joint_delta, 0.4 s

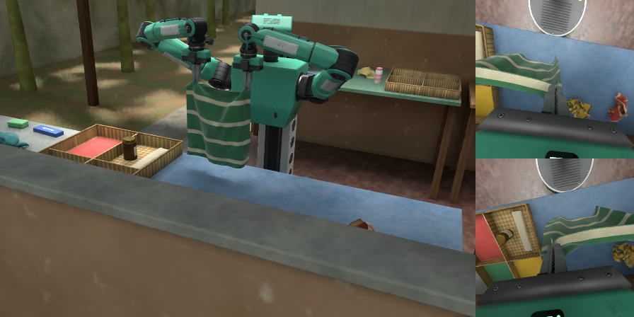R joints 133 42 -97 107 127 -101 67, 458 -175 413, 0 -1 -100, -1 100 -1, 3. L joints 122 26 -83 102 123 -103 82, 452 52 408, 0 0 -100, 0 100 0, 3. Torso joints 551. Base. Camera 2099 734 903, -84 -36 -41, -41 91 2

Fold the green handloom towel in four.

R500500500499500499500501 L500501499498504499503501 B500500500
